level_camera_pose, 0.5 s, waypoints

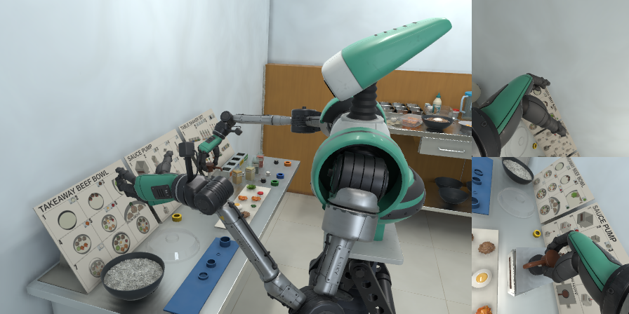R -105 616 1503, -1 100 0, -82 -1 -57, 24, tips 14 26 124, 24 64 124, 7 65 125, -10 43 56, -22 42 51. L -202 325 812, -34 -10 94, 91 -28 30, 96, tips 15 12 123, 21 -106 124, 4 -106 125, -13 -107 122, -28 -104 102. Base. Camera 797, 0 35 94, 100 -1 0
R474654626499600500418499443024t500500500i500500500m500500500r500500500l500500500 L449581453466490594591472530096t500500500i500500500m500500500r500500500l500500500 B500500500

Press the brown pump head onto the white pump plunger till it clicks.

R474658626500600500418500443009t504523493i499491497m499488495
